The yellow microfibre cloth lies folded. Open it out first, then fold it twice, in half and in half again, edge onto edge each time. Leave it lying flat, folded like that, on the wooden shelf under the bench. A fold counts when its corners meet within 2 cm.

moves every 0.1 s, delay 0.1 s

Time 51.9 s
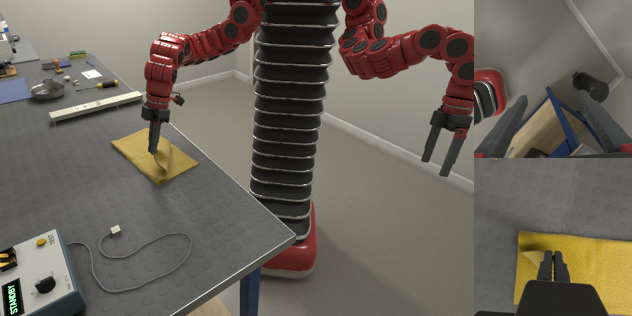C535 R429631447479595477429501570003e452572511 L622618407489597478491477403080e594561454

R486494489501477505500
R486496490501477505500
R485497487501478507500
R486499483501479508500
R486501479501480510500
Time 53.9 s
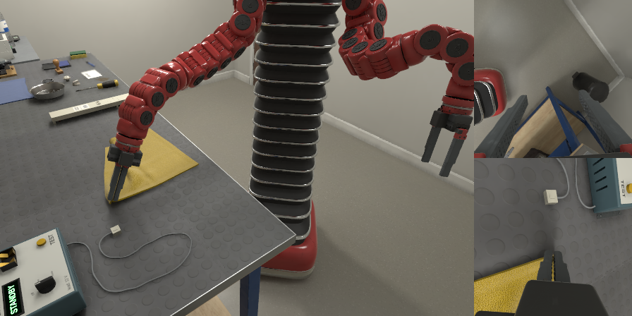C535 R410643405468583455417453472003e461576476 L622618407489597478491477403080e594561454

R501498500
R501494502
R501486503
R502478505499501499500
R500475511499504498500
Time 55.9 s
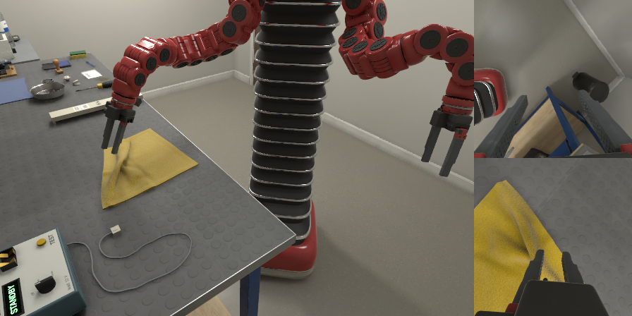C535 R395631451464588470413479544028e447574514 L622618407490597478491477403080e594561454

R486494543496520492500
R485494544496521492500
R486495544497521491500
R486495542497520491500
R489495535497516493500
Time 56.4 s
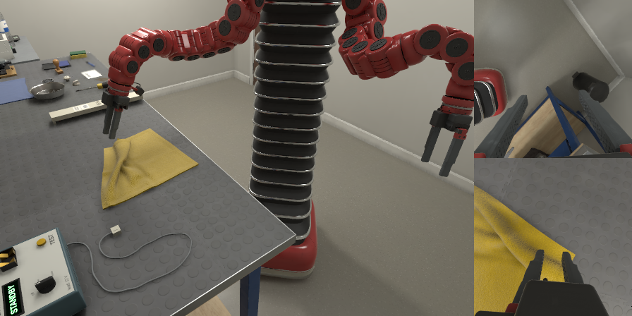C535 R389629470466591475429493570028e443571526 L622618407489597478491477403080e594561454

R492496526498512495500
R496498516499507497500
hold
hold
R501499501
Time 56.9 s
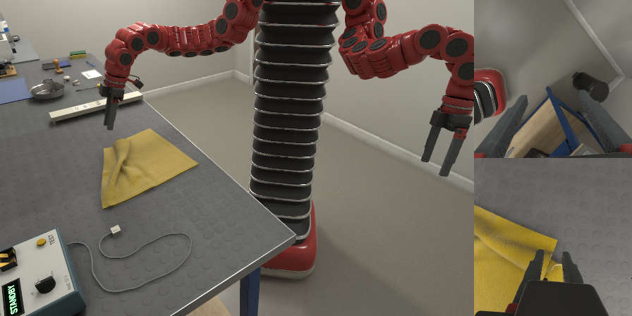C535 R385628480469593478442500582028e441570531 L622618407490597478491477403080e594561454

hold
R500499501500501500500
R499504498501504499500
R497511493502508497500
R495519487503512494500
R493525483504516492500
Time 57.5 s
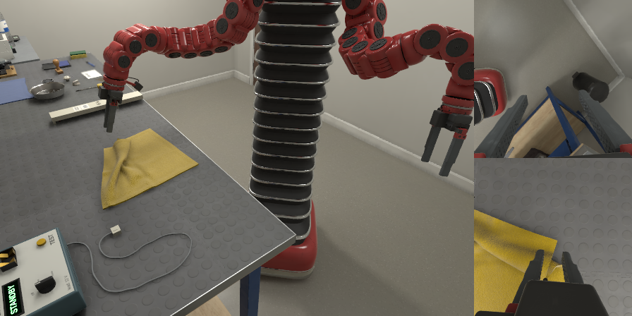C535 R385630479470594481447501585028e441570528 L622618407490597478491477403080e594561454

R492528481505518492500
R494529482505518492500
R498525487504513495500
R500521493502508497500
R501517497
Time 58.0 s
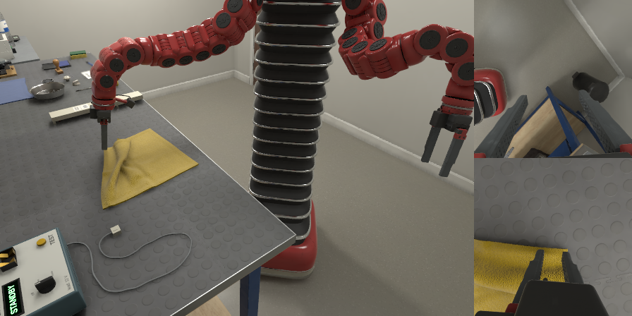C535 R382643471479597492468501595028e438570505 L622618406490597478491477403080e594561454

R500514501
R495508497499498503500
R490504494498495505500
R483501490497491509500
R477500487495489511500
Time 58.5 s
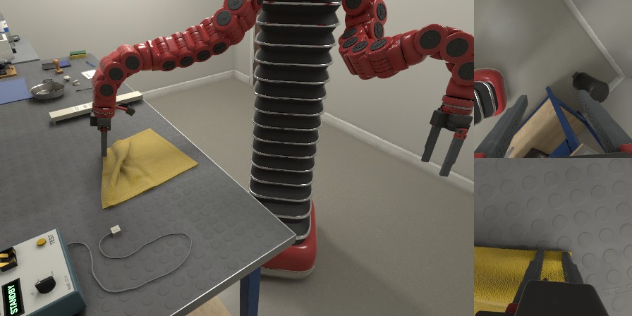C535 R380647470477597491466500594028e439572500 L622618407489597478491477403080e594561454

R472499484494487513500
R470499484493486514500
R470500482492485514500
R471500484491486513500
R471500484491486513500
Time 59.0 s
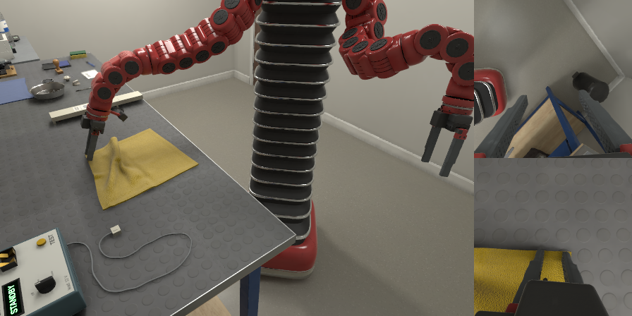C535 R368647463462590477448500586028e438574501 L622618407489597478491477403080e594561454

R472500485491486512500
R476499487492488511500
R481497490494491508500
R487491494496495506500
R495483498498498503497
